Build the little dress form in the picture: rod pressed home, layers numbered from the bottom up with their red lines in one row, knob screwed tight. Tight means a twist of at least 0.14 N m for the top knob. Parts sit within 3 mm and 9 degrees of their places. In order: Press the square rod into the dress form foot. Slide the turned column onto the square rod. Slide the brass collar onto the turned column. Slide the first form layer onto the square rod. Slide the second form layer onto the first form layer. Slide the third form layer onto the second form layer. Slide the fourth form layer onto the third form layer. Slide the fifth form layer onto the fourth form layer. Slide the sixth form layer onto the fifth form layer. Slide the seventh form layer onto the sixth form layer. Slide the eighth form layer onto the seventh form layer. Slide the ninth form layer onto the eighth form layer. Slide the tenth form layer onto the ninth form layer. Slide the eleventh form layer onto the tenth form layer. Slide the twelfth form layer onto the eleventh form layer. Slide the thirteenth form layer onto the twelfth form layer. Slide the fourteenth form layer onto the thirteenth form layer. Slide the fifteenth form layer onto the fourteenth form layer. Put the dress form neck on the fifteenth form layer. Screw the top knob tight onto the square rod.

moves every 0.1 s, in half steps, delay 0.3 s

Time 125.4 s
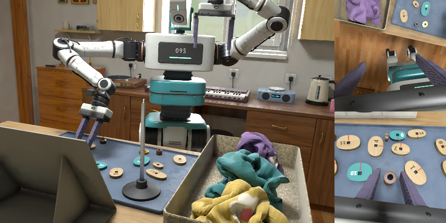C515 R421614529471582450414500551049e385526601 L547517579500600501400500497128e613485584

hold
R500500500500500500496
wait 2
R500494500
R500484500
R500470500
R502458500
R507444495
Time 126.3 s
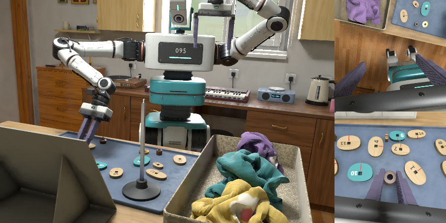C515 R421613529471582450414500551028e385526601 L547517579500600501400500497128e613485584

R512434488
R524426477502498500500
R534422467
R541424458500496502500e525462457
R548426455
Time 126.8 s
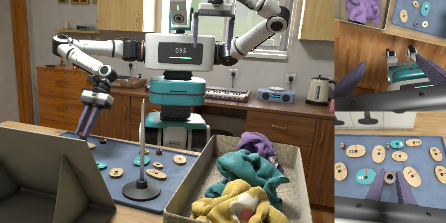C515 R423598527471582450414501551028e384523603 L547517579500600501400500497128e613485584

R550426455500496500500
R552426455500496500500
R552426453498496500500
R552426453498496500500
R552426455500496500500e546458465
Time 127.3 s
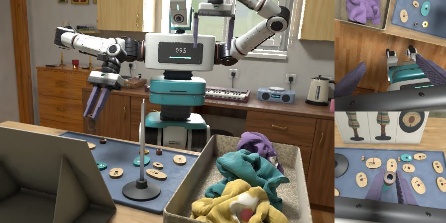C515 R435577516473582450412500548028e391513592 L547517579500600501400500497128e613485584

R552426453498496500500
R552428453498496500500
R552428455500496500500
R552428453500494500500
R552432451
